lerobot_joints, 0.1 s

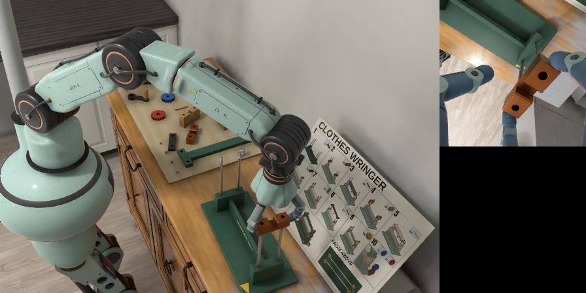R joints 57 46 59 9 80 35, 356 -500 238, 2 14 -99, -7 -99 -14, 71, tips 0 -32 145, 47 23 147, -42 19 146. Torso joints 322. Base. Camera -50 -1070 1061, 33 67 -67, 90 -44 1
{"j1.pos": 57.1, "j2.pos": 45.5, "j3.pos": 59.2, "j4.pos": 8.6, "j5.pos": 79.7, "j6.pos": 34.8, "grip.pos": 50, "thumb_x.pos": 0.0, "thumb_y.pos": -31.5, "thumb_z.pos": 144.7, "index_x.pos": 47.5, "index_y.pos": 22.9, "index_z.pos": 146.5, "middle_x.pos": -41.6, "middle_y.pos": 18.7, "middle_z.pos": 146.4, "t1.pos": 321.6, "forward.pos": 0.0, "left.pos": 0.0, "turn_left.pos": 0.0}

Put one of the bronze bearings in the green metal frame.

{"j1.pos": 57.1, "j2.pos": 45.3, "j3.pos": 59.4, "j4.pos": 8.5, "j5.pos": 79.6, "j6.pos": 34.8, "grip.pos": 39, "thumb_x.pos": 0.0, "thumb_y.pos": -30.8, "thumb_z.pos": 144.6, "index_x.pos": 34.4, "index_y.pos": 20.0, "index_z.pos": 145.6, "middle_x.pos": -29.3, "middle_y.pos": 16.7, "middle_z.pos": 144.7, "t1.pos": 321.6, "forward.pos": -0.1, "left.pos": -0.2, "turn_left.pos": 0.0}
